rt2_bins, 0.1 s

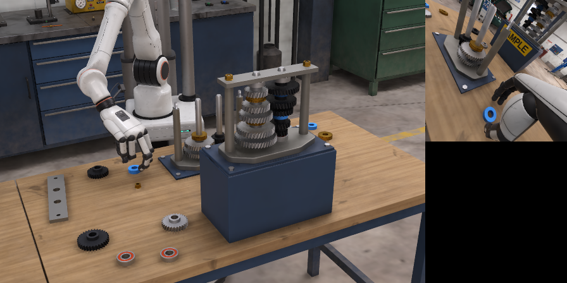R 495 -91 839, -1 0 -100, 71 71 0, 61, tips 21 25 177, 34 107 178, 9 108 178, -14 57 94, -30 56 84. Base. Camera 2159 -73 1676, -90 13 -43, 16 99 -2

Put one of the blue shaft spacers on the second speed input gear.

0 128 128 128 128 128 128 141 128 128 128 128 128 128 128 128 128 128 128 128 128 128 128 128 128 128
